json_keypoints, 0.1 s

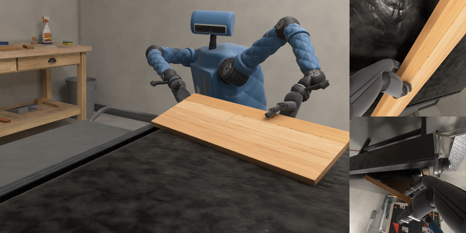R 421 398 951, 17 92 35, -38 39 -84, 56, tips 16 10 127, 27 82 129, 6 82 129, -16 85 125. L 254 777 957, 99 11 -2, 3 -6 100, 24, tips 18 -48 120, 28 -90 124, 6 -87 125, -16 -80 121. Camera 896 1791 1249, -30 -92 -26, -95 29 6
{"right": {"points": [400.4, 287.5, 908.8, 435.1, 383.4, 982.7, 406.0, 412.8, 919.4], "thumb": [16.1, 9.8, 126.5], "index": [26.6, 81.7, 128.7], "middle": [5.6, 82.2, 129.3], "ring": [-15.9, 84.9, 125.5]}, "left": {"points": [135.1, 763.8, 959.8, 255.0, 775.3, 979.1, 253.7, 778.1, 935.1], "thumb": [18.0, -47.8, 120.4], "index": [27.6, -90.3, 124.2], "middle": [5.6, -86.5, 125.4], "ring": [-15.6, -80.5, 121.2]}}

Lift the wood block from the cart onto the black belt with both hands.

{"right": {"points": [399.0, 255.9, 921.9, 441.3, 344.0, 1012.5, 396.6, 389.0, 915.4], "thumb": [17.2, -13.3, 121.6], "index": [28.9, 104.4, 124.4], "middle": [5.6, 106.6, 125.0], "ring": [-17.8, 105.3, 121.1]}, "left": {"points": [129.4, 760.6, 964.7, 250.6, 771.3, 976.3, 245.9, 773.4, 930.1], "thumb": [17.5, -43.8, 120.4], "index": [27.5, -89.1, 124.2], "middle": [5.6, -85.8, 124.4], "ring": [-15.6, -78.7, 120.7]}}
